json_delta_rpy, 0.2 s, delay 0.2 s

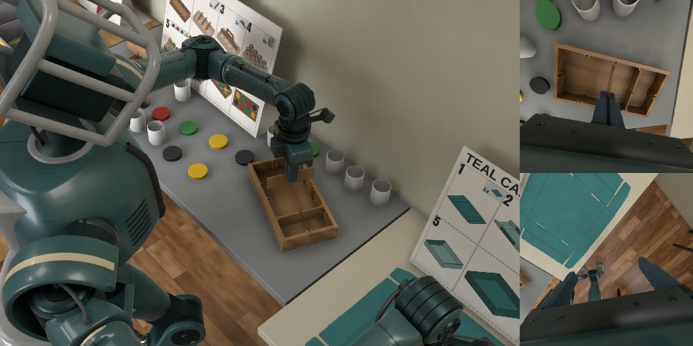R 500 -344 263, 0 0 -100, 0 -100 0, 110. L 419 229 98, 0 0 -100, 25 -97 0, 2. Base. Camera 269 -727 1124, 6 68 -73, 100 -8 1

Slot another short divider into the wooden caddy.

{"left": {"position": {"x": 0.3, "y": 0.1, "z": -2.9}, "grip": 0.00}}
